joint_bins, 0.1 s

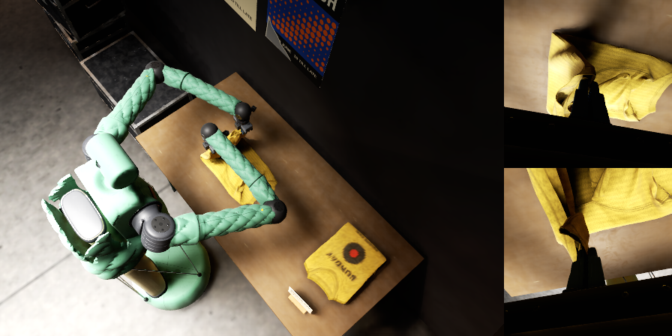R joints 67 22 -80 120 71 -98 97, 557 91 226, 0 5 -100, -5 -100 -5, 3. L joints 81 35 -91 103 80 -88 66, 755 82 225, 0 5 -100, -5 -100 -5, 3. Torso joints 803. Base. Camera 94 -910 2184, 26 36 -90, 78 -62 -3

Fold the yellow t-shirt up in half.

128 128 128 128 128 128 128 12 128 127 128 128 128 128 128 0 128 128 128 128
